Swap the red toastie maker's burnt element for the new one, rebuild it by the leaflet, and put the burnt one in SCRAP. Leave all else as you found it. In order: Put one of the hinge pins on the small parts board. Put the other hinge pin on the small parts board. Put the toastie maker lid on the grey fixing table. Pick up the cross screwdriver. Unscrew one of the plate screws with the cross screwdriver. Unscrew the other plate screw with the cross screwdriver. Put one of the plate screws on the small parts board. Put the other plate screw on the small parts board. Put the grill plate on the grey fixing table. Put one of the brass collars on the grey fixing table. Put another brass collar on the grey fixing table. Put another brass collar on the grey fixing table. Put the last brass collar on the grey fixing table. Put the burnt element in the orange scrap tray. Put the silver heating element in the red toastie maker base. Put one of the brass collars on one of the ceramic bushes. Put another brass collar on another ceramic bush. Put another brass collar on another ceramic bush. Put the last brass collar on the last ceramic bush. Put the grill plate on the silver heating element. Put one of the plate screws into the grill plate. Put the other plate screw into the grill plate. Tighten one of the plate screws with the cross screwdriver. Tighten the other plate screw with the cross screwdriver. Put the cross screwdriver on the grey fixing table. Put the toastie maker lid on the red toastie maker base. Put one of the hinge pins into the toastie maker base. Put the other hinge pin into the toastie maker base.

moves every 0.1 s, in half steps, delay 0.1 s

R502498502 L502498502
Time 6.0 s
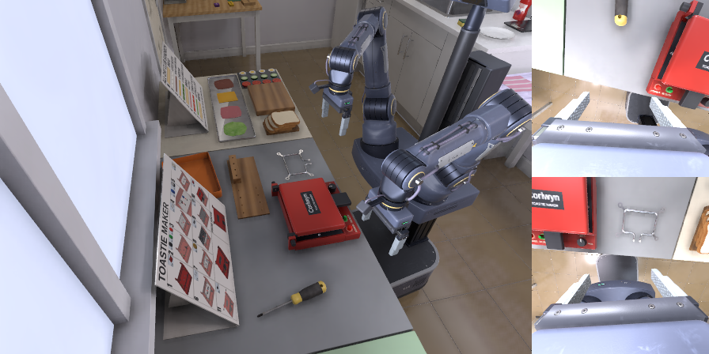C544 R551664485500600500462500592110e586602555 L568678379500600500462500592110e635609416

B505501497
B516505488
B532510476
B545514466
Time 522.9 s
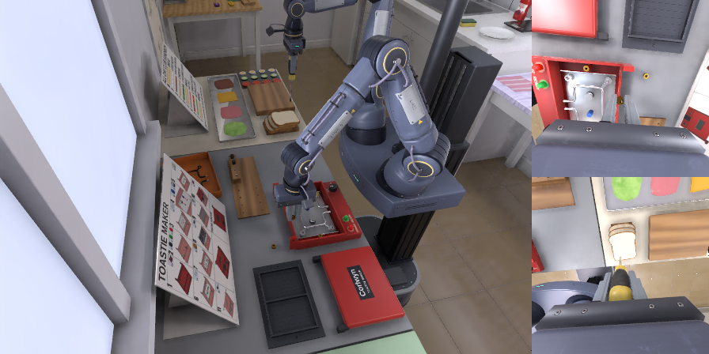C544 R517648555500600500479500598029e593578569 L517695407500600499402500478013e566581436

L570498508
L570498508
L567500509
L569500510
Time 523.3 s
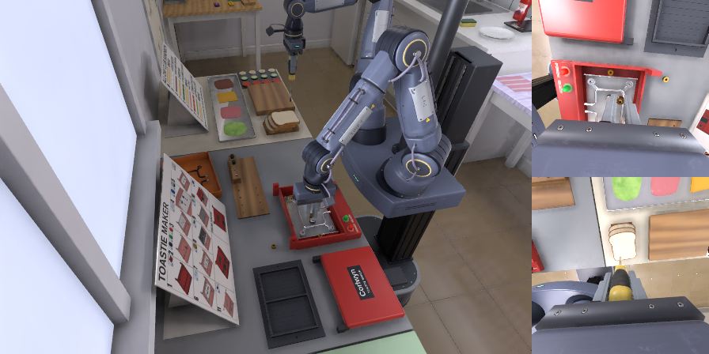C544 R517648555500600500479500598029e593578569 L530695409500600500402500478013e576576435

L565504509
L560518506
L550532505
L532542500
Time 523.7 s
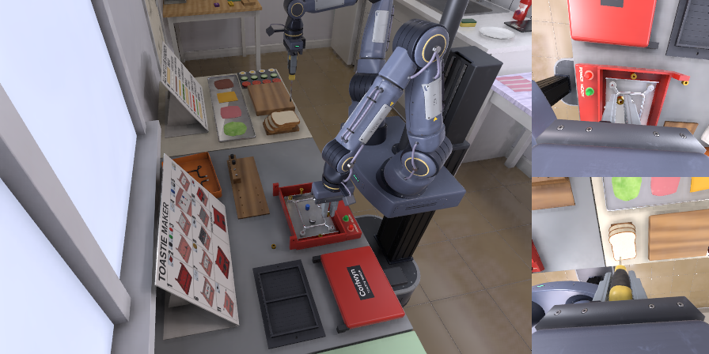C544 R517648555500600500479500598029e593578569 L543697410500600499402500478013e580574433

L512544500
L504536499
L502522498
hold
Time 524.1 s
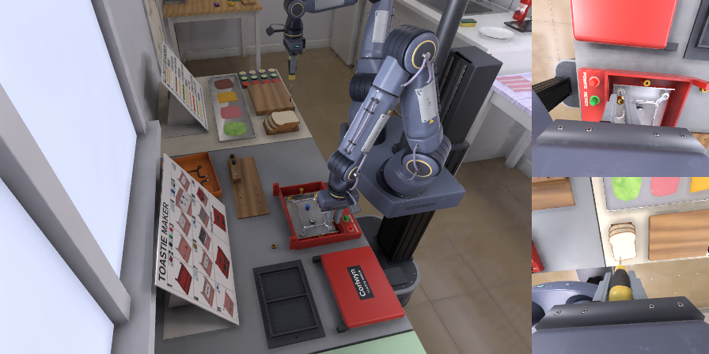C544 R517648555500600500479500598029e593578569 L545705410500600499402500478013e574577431

hold
hold
hold
L500500500
L500502500
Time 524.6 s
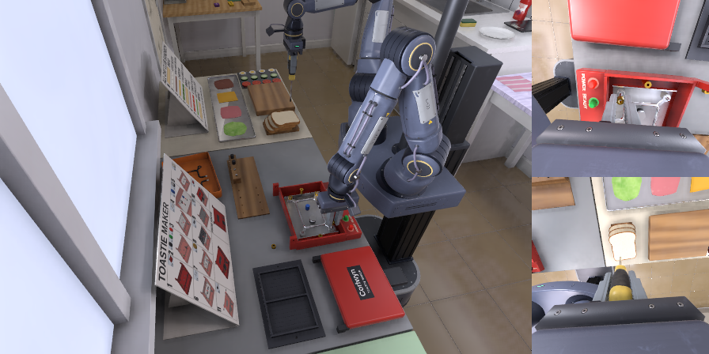C544 R517648555500600500479500598029e593578569 L545706410500600499402500478013e573577431

L500506498
L502506498
L502506498
L502506500
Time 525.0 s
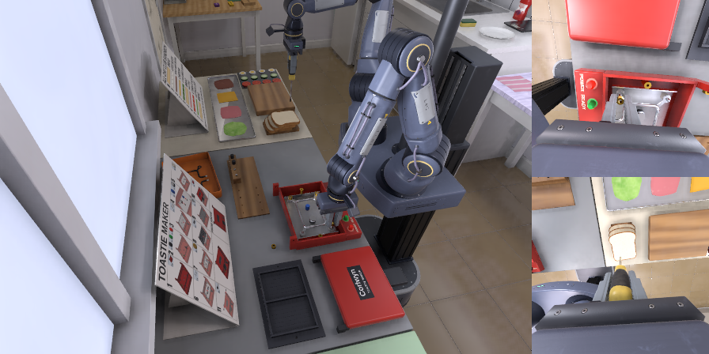C544 R517648555500600500479500598029e593578569 L545707410500600499402500478013e572578430

L502506500
L502506500
L502506500
L502508500
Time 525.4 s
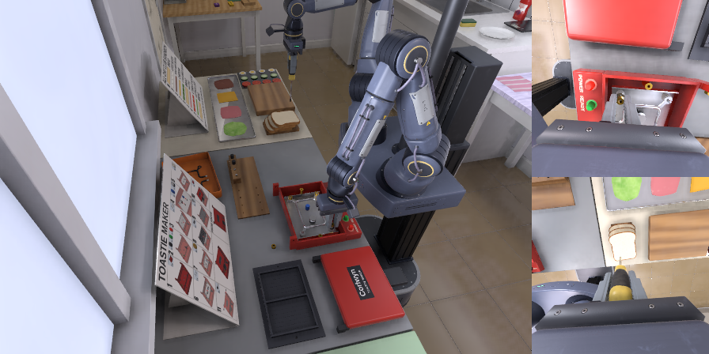C544 R517648555500600500479500598029e593578569 L545709410500600499402500478013e571579430

L502510500
L502496500
hold
hold
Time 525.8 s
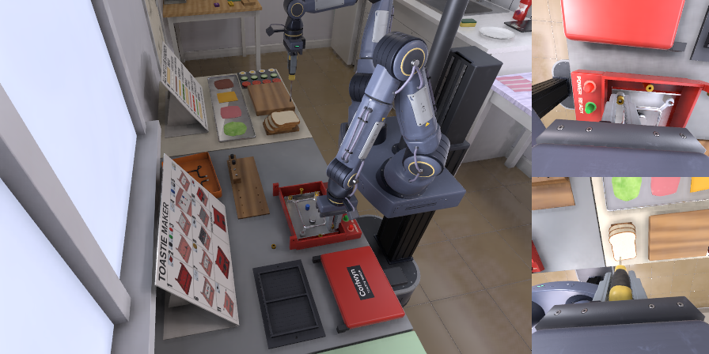C544 R517648555500600500479500598029e593578569 L545709410500600499402500478013e571579430

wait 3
L502500500
hold
L502502498
L502504498
L502504500
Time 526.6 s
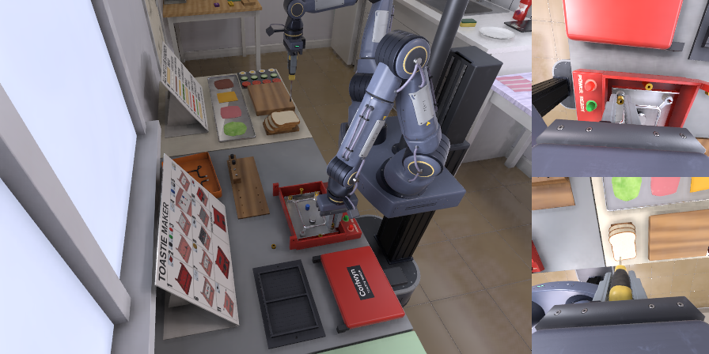C544 R517648555500600500479500598029e593578569 L545709410500600499402500478013e570579429

L502504500
L502504500
L502504500
hold
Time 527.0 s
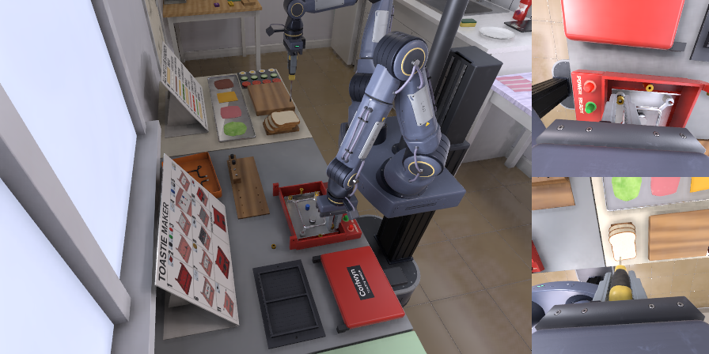C544 R517648555500600500479500598029e593578569 L545710410500600499402500478013e569579429

L502502500
L502504500
hold
L502498500
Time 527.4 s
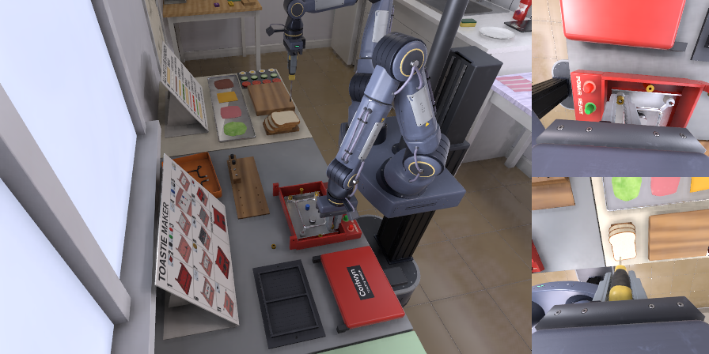C544 R517648555500600500479500598029e593578569 L545710410500600499402500478013e569580429

hold
hold
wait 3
L502500500500500500514
L502500500502500500509
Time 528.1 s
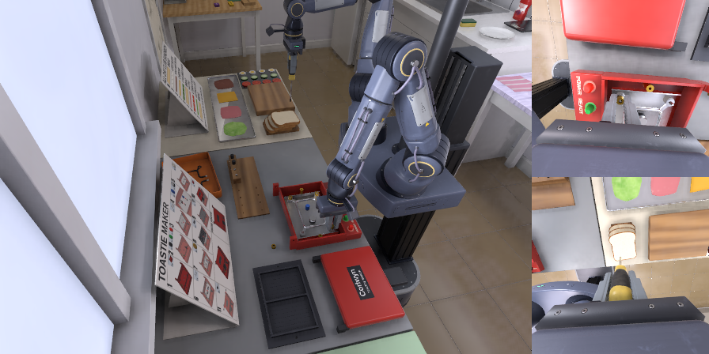C544 R517648555500600500479500598029e593578569 L545710410500600499402500478013e569580429

hold
hold
hold
hold
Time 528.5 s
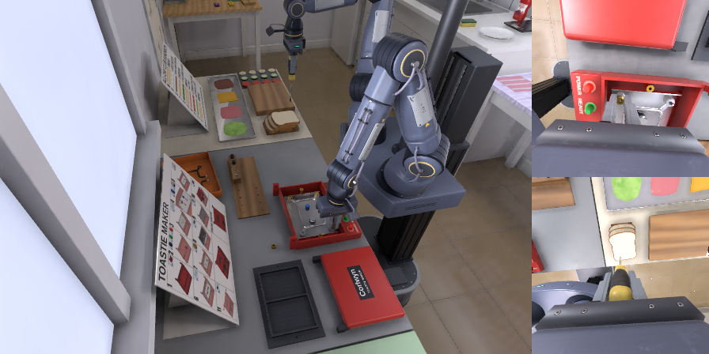C544 R517648555500600500479500598029e593578569 L545710410500600500402500478013e569580428

hold
hold
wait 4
L502492500
L502482500
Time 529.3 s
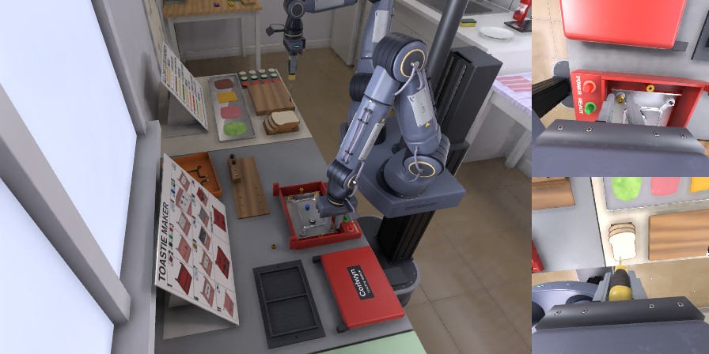C544 R517648555500600500479500598029e593578569 L545710410500600500402500478022e570579428

L504466501
L502454498
L492442497498500500500
L479440493
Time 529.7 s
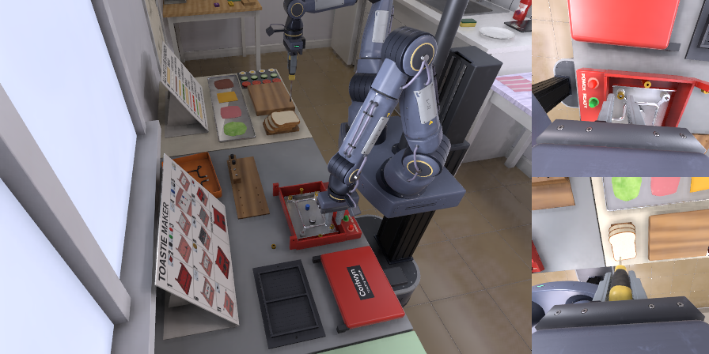C544 R517648555500600500479500598029e593578569 L545703410500600500402500478022e578575432

L459454488
L444476482
L432490478
L430494480
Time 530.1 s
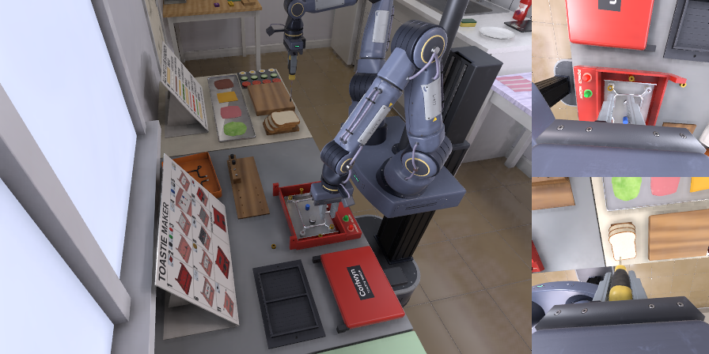C544 R517648555500600500479500598029e593578569 L536695407500600499402500478022e576576434

L432498480
L432500480
L435500477
L435498475
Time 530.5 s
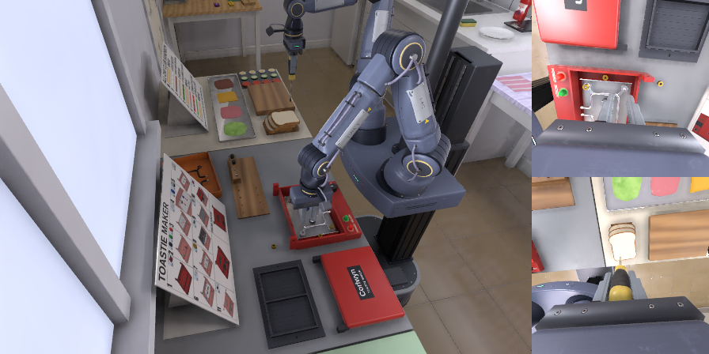C544 R517648555500600500479500598029e593578569 L521695403501600499402501478022e566581433

L433498475
L434502479
L436510481
L442522484
